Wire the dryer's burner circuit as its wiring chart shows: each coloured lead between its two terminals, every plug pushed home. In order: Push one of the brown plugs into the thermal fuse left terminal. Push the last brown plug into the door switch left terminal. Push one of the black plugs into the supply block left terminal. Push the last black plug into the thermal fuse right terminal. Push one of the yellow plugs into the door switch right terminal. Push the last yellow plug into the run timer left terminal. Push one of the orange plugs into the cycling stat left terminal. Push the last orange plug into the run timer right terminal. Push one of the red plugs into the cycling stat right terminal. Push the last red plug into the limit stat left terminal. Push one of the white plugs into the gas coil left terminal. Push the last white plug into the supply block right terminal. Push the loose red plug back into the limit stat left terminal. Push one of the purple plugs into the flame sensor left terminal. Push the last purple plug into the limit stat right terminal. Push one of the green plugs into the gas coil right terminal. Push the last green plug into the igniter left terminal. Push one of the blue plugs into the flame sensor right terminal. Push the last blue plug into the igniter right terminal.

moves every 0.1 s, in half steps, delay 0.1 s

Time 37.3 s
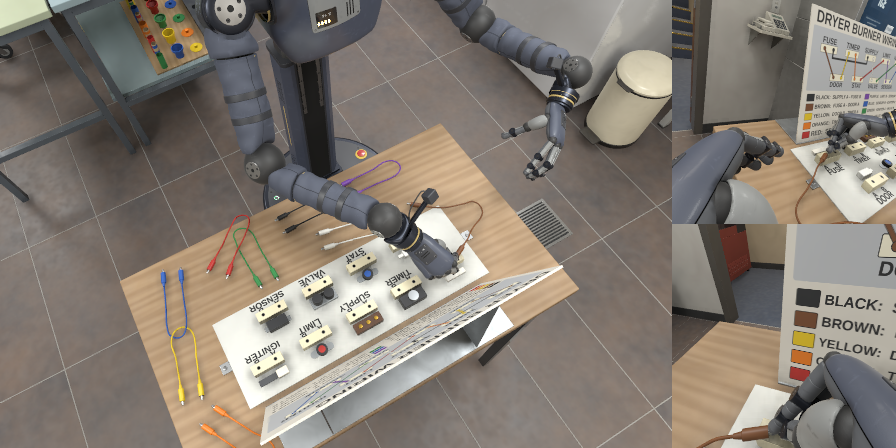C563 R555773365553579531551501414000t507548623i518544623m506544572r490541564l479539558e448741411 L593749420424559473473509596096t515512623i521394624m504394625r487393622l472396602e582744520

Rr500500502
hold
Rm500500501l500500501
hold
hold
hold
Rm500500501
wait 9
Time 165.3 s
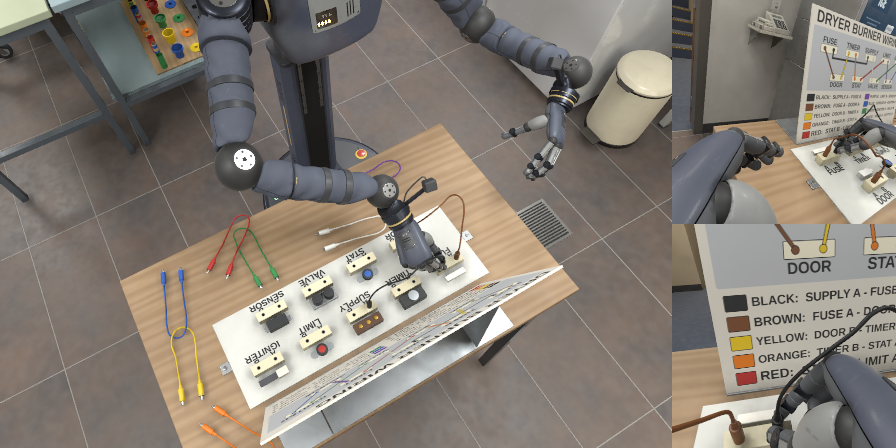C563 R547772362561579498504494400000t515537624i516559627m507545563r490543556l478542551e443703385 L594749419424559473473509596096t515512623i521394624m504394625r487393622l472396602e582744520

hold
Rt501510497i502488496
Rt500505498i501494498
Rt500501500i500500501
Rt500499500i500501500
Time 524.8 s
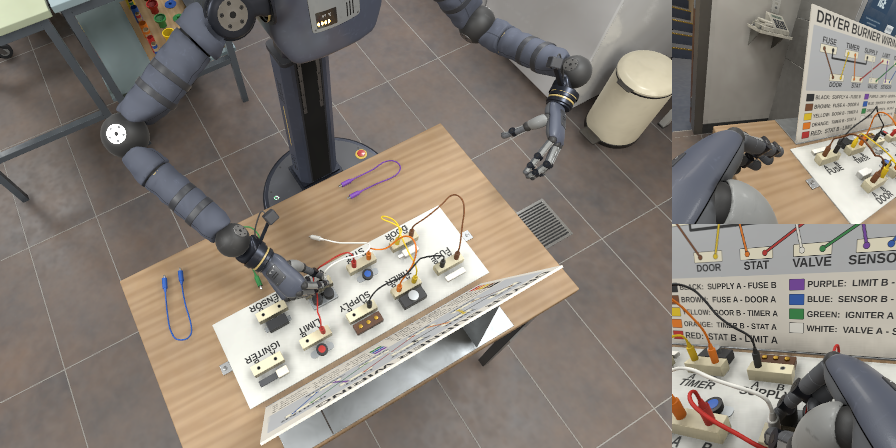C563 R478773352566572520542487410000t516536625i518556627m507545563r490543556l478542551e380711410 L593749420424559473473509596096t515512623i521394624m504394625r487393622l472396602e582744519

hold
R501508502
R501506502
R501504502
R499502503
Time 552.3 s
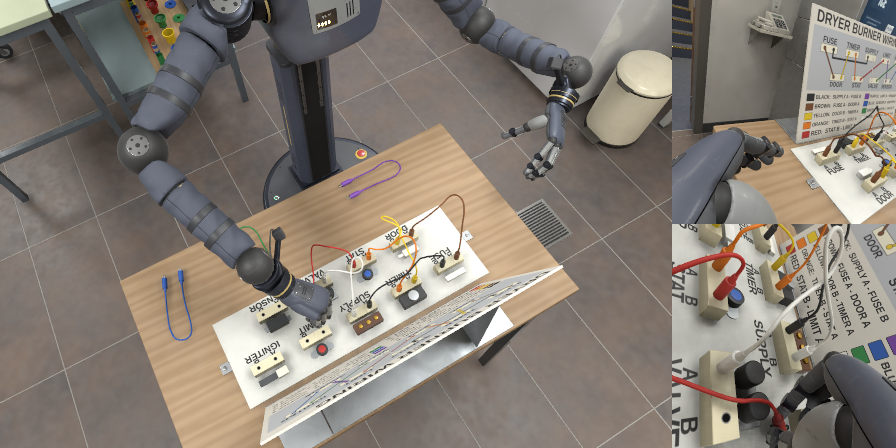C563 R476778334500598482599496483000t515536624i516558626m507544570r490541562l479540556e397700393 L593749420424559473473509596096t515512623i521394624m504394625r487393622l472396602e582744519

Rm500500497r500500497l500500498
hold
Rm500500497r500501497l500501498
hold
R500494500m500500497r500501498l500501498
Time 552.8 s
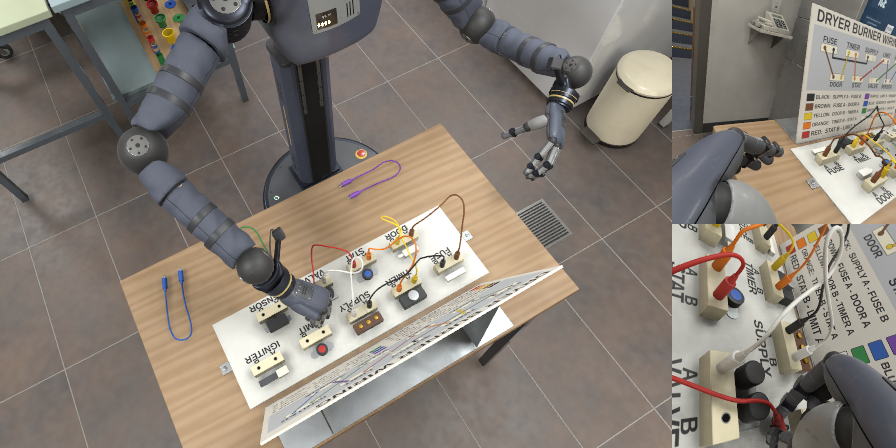C563 R476778334500598482599496483000t515536624i517558626m507544566r490541558l479541553e397700393 L593749420424559473473509596096t515512623i521394624m504394625r487393622l472396602e582744519

R500486500503502496500
R499478498507506492500
R500478496513512489500m500501499r499501499l500501499
R498480492518516487500
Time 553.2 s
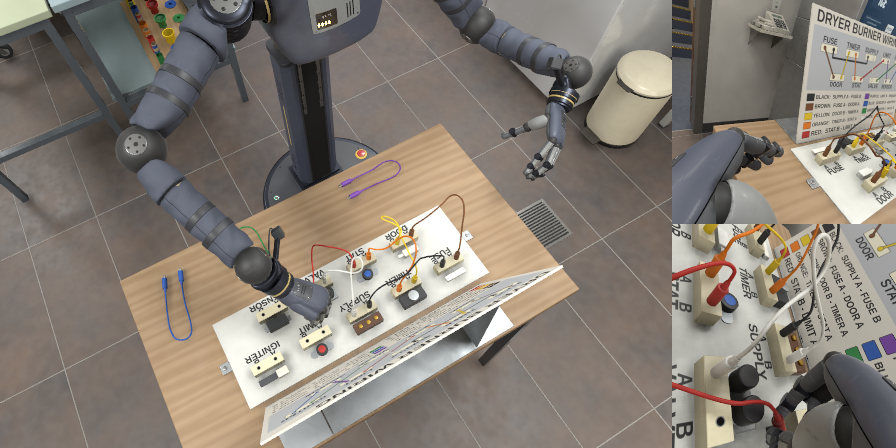C563 R476775334504599485598493480000t515536624i517558626m507544564r490541557l478541552e395700393 L593749420424559473473509596096t515512623i521394624m504394625r487393622l472396602e582744519

R497484490520518486500
R497484490521518483500
R497486490521520483500
R498486492521520483500
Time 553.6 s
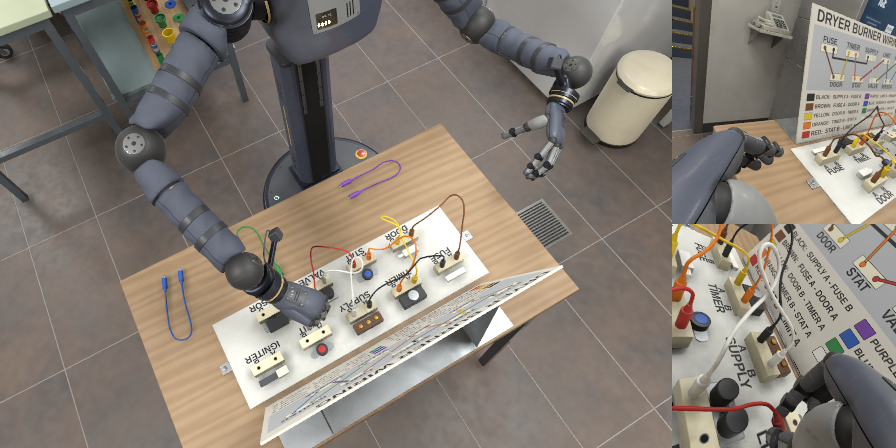C563 R476771332515599500592486464001t515536624i517558626m507545563r490542556l478542551e395701394 L593749420424559473473509596096t515512623i521394624m504394625r487393622l472396602e582744519

R498486492520518486500e500498500
R498488492520518486500
R499488489521520483500
R500494491521520483500
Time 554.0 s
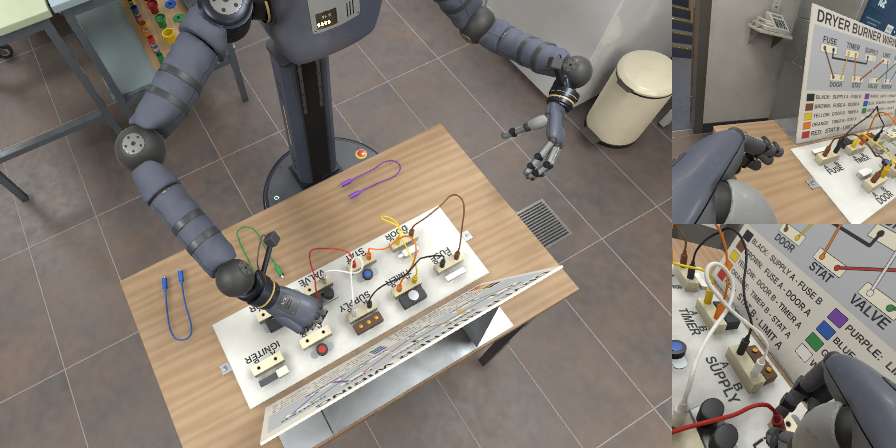C563 R476768331525596511585483451001t515536624i517558626m507545563r490542556l478542551e395701394 L593749420424559473473509596096t515512623i521394624m504394625r487393622l472396602e582744519

R499494489521518483500
R500496491521518483500
R501494488519520484500
R501496488520520486500
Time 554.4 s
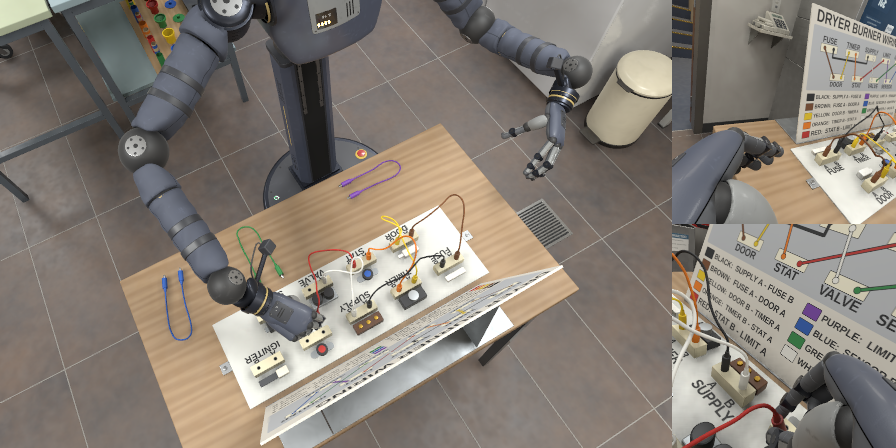C563 R476767329539590521575482437001t515536624i517558626m507545563r490542556l478542551e396704394 L593749420424559473473509596096t515512623i521394624m504394625r487393622l472396602e582744519

R501496488521518483500
R502498490521518483500
R499496489521520483500
R499494489519518484500t502509497i500492497r500501500
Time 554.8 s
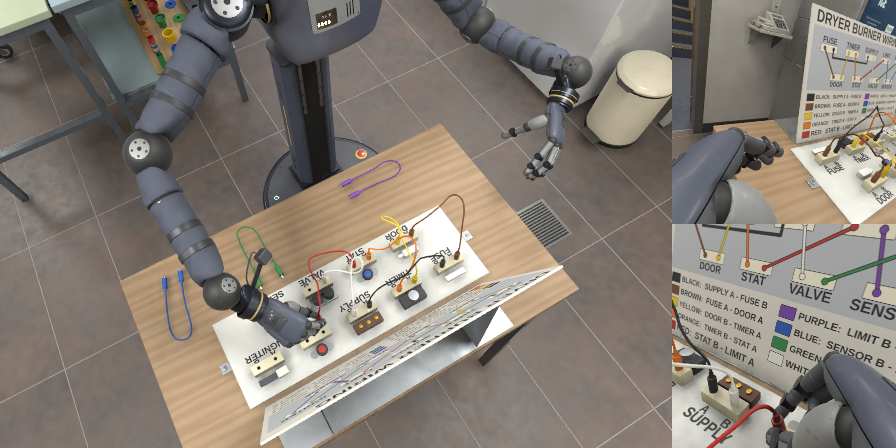C563 R477766327553580528563484424001t515536624i517558626m507545563r490542556l478542551e397706395 L593749420424559473473509596096t515512623i521394624m504394625r487393622l472396602e582744519

R499498489518516487500
R504504489514512491500
R506510488508510494500e514520502
R505514491505506496500
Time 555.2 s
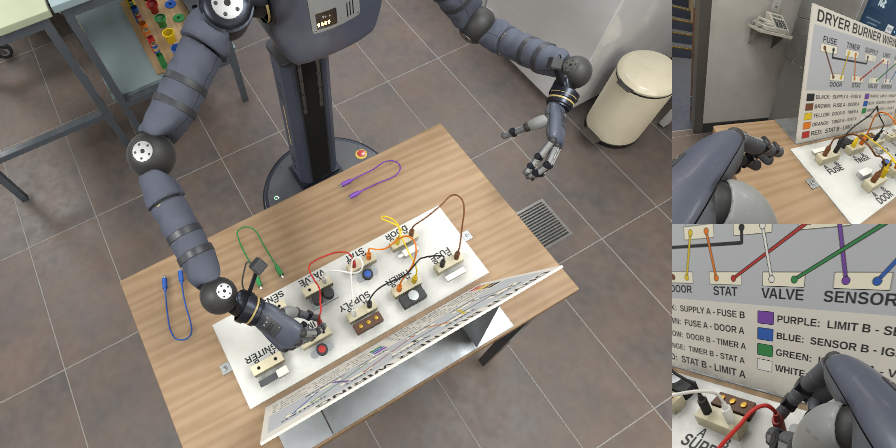C563 R478765325562572530554489416001t515536624i516558625m507545563r490543556l478542551e399709395 L593749420424559473473509596096t515512623i521394624m504394625r487393622l472396602e582744519

R502514495505504496500
R499508494
R500506496502502499500
R500502496502502499500
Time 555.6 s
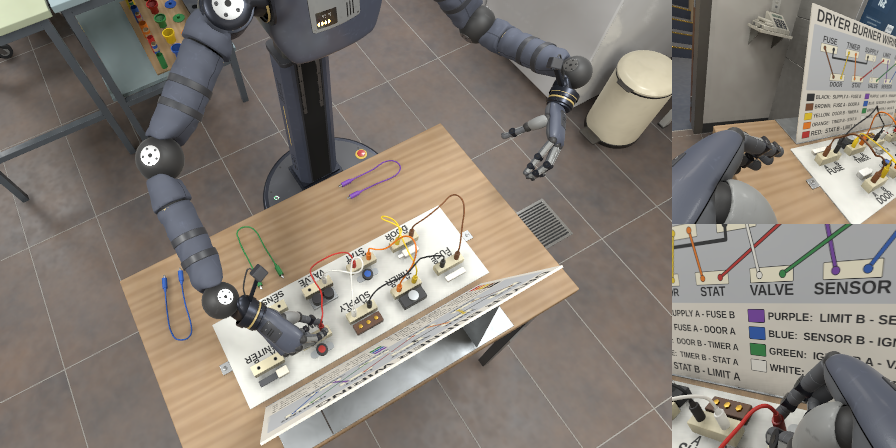C563 R478768323565570530551490415001t515536624i516558625m507545563r490543556l478542551e401712395 L593749420424559473473509596096t515512623i521394624m504394625r487393622l472396602e582744519

hold
hold
hold
R500502500503500501500
R501506502
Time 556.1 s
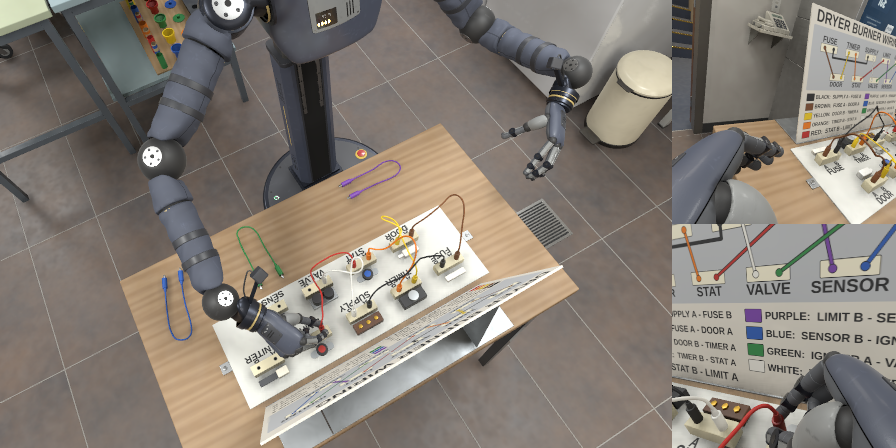C563 R478768323565569531550490414001t515536624i516558625m507545563r490543556l478542551e402712395 L593749420424559473473509596096t515512623i521394624m504394625r487393622l472396602e582744519

R501506502504500503500
R501506502504500503500
R503504501
hold
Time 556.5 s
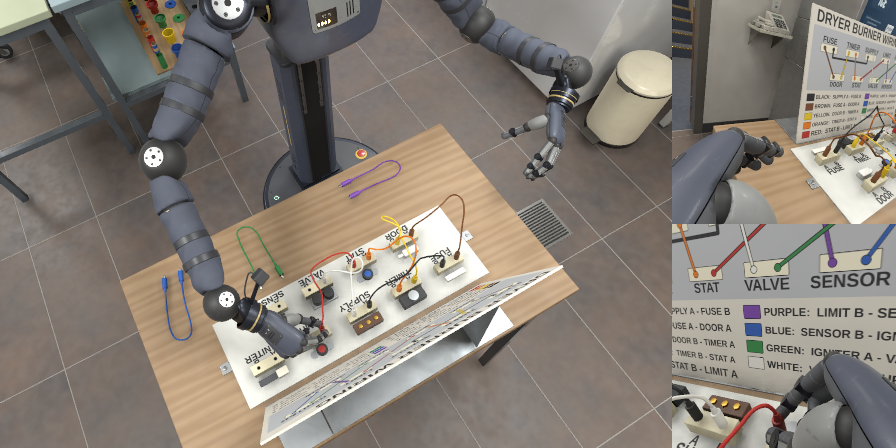C563 R479769323564569532551493414001t515536624i516558625m507545563r490543556l478542551e403712395 L593749420424559473473509596096t515512623i521394624m504394625r487393622l472396602e582744519

R500500500
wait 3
R499502503
hold
R499504503
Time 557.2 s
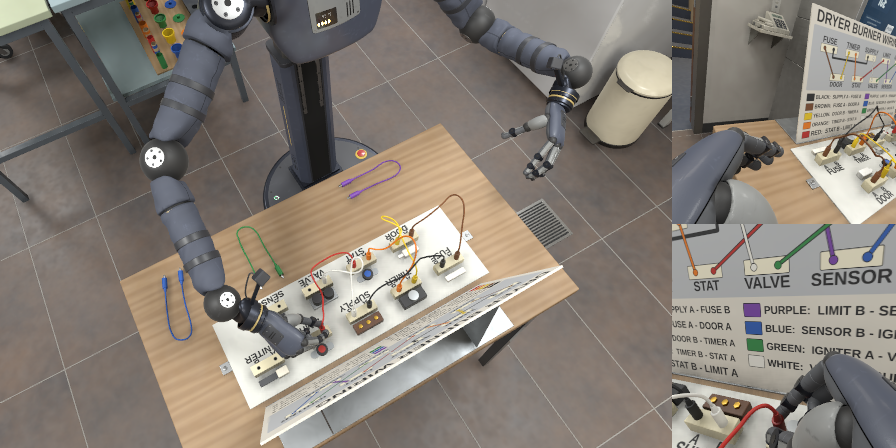C563 R479770323564569532551493414001t515536624i516558625m507545563r490543556l478542551e402712395 L593749420424559473473509596096t515512623i521394624m504394625r487393622l472396602e582744519

R499504503
hold
hold
hold
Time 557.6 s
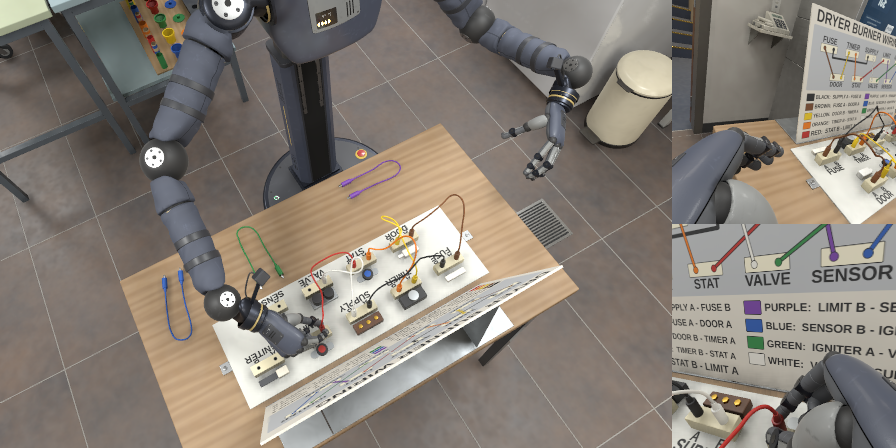C563 R479770324565569532550493414000t515536624i516558625m507545563r490543556l478542551e402712395 L593749420424559473473509596096t515512623i521394624m504394625r487393622l472396602e582744519

R500502500t502513496i502488496
R500506500t502515495i503486495
R501508502i503485495
R501508502
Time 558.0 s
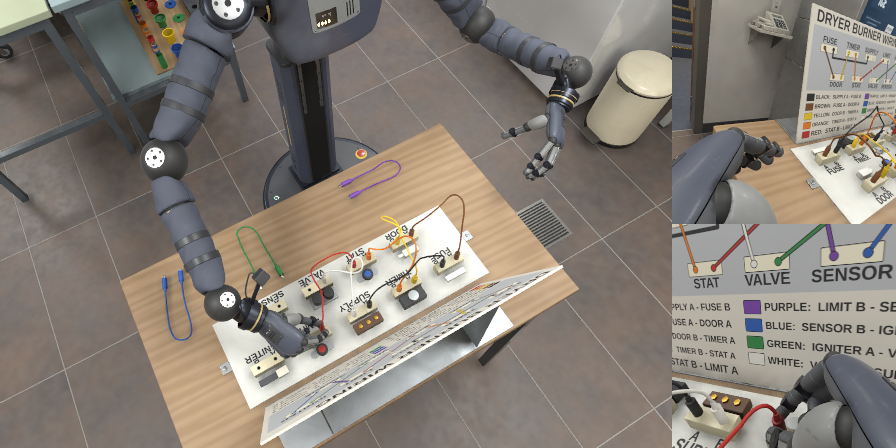C563 R479771324565569532551493414000t516537624i517558625m507545563r490543556l478542551e403713395 L593749420424559473473509596096t515512623i521394624m504394625r487393622l472396602e582744519

R502508499
R501510497
R499512498
hold
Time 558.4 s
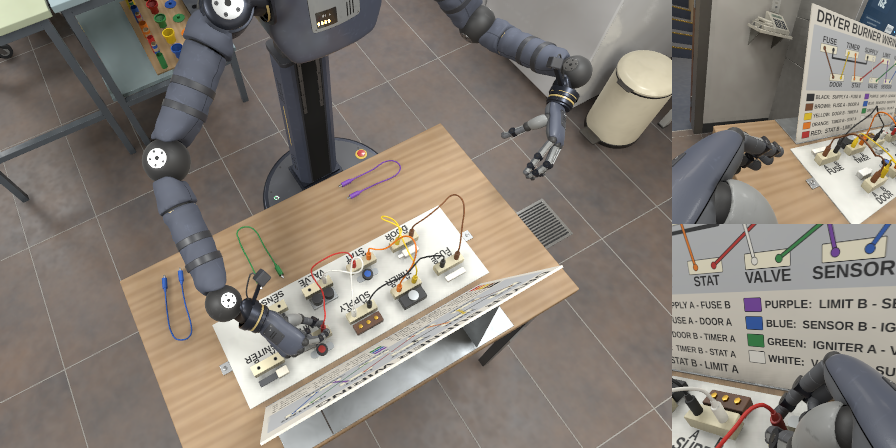C563 R479772324565569532551493414000t517537624i517557626m507545563r490543556l478542551e404714395 L593749420424559473473509596096t515512623i521394624m504394625r487393622l472396602e582744519

R498510501
hold
hold
R499510498
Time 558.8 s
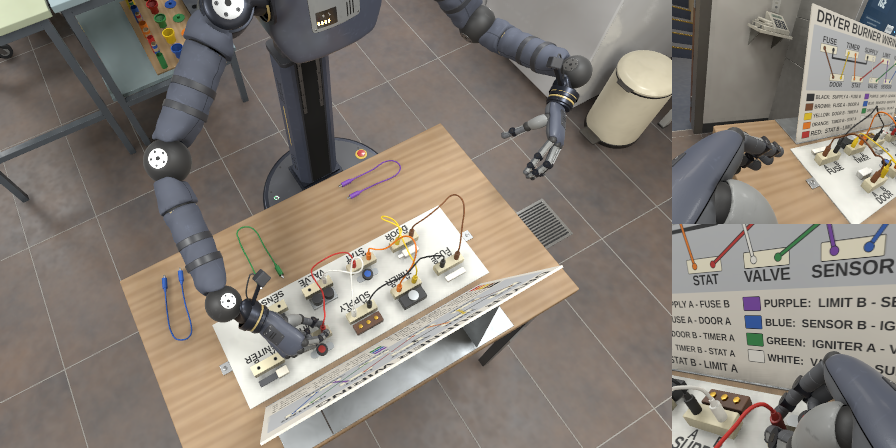C563 R479772324565569532551493414000t517537624i517558626m507545563r490543556l478542551e404714395 L593749420424559473473509596096t515512623i521394624m504394625r487393622l472396602e582744519

R501512497
R502514499
R500514500
hold
